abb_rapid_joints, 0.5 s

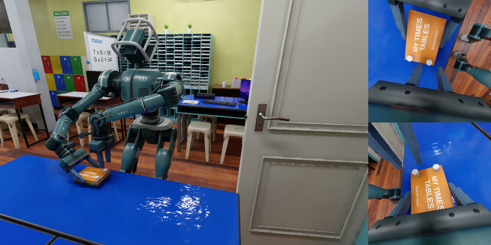R joints 52 27 -65 73 -78 59 -68, 512 -15 38, -4 77 -64, 100 5 -1, 90. L joints 93 18 -108 87 94 -73 -20, 479 46 89, 0 0 -100, -100 -4 0, 36. Torso joints 349. Base. Camera 1062 596 540, -90 -28 -33, -30 95 1
T_ROB_R: MoveAbsJ [52.2,26.9,-65.0,72.9,-77.5,59.1,-67.8], vmax, fine, tool0;
T_ROB_R: g_MoveTo 89.6;
T_ROB_L: MoveAbsJ [93.0,17.7,-108.2,86.5,93.9,-72.8,-19.8], vmax, fine, tool0;
T_ROB_L: g_MoveTo 35.5;
Set_torso [349.2];
Set_base [0.0,0.0,0.0];

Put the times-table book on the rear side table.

T_ROB_R: MoveAbsJ [52.0,26.9,-65.1,73.1,-77.6,58.8,-67.7], vmax, fine, tool0;
T_ROB_R: g_MoveTo 79.7;
T_ROB_L: MoveAbsJ [92.6,17.6,-108.3,86.3,93.5,-72.5,-19.7], vmax, fine, tool0;
Set_base [-0.1,0.0,0.0];
